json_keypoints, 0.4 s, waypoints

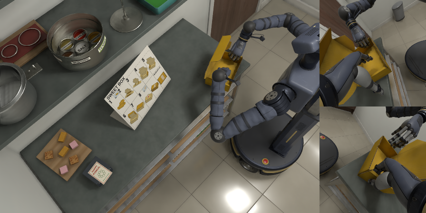R 435 -65 860, 15 3 -99, -20 98 0, 3, tips 14 36 124, 20 54 125, 4 54 125, -13 55 121, -29 54 110. L 387 162 927, 1 0 -100, -18 98 0, 96, tips 15 13 123, 21 -102 125, 4 -106 125, -13 -106 122, -27 -101 104. Base. Camera 43 1029 2392, 34 -31 -89, -79 -61 -9
{"right": {"points": [416.3, -69.0, 978.6, 437.0, -76.3, 860.1, 432.5, -53.7, 860.2], "thumb": [14.4, 35.8, 124.4], "index": [20.3, 53.6, 124.5], "middle": [3.6, 54.1, 124.7], "ring": [-13.0, 54.6, 121.3], "little": [-28.9, 53.9, 109.8]}, "left": {"points": [386.2, 162.0, 1047.1, 376.6, 218.9, 927.0, 397.6, 104.8, 927.3], "thumb": [14.9, 12.5, 122.9], "index": [21.0, -101.9, 125.4], "middle": [3.7, -106.3, 125.1], "ring": [-12.7, -106.2, 121.6], "little": [-27.4, -100.6, 104.3]}, "base": [0.0, 0.0, 0.000]}

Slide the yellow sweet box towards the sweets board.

{"right": {"points": [418.2, -68.0, 965.3, 436.9, -75.7, 846.6, 433.1, -56.1, 846.4], "thumb": [20.3, 75.4, 103.2], "index": [19.5, 34.5, 115.2], "middle": [4.6, 43.2, 119.6], "ring": [-11.5, 49.7, 119.6], "little": [-27.5, 50.6, 108.7]}, "left": {"points": [389.2, 167.2, 1047.0, 378.1, 220.3, 926.2, 399.4, 110.5, 927.8], "thumb": [14.9, 4.5, 123.9], "index": [21.0, -95.8, 125.5], "middle": [3.7, -97.2, 125.0], "ring": [-12.6, -98.2, 121.6], "little": [-27.8, -94.9, 106.6]}, "base": [0.0, 0.0, -0.001]}
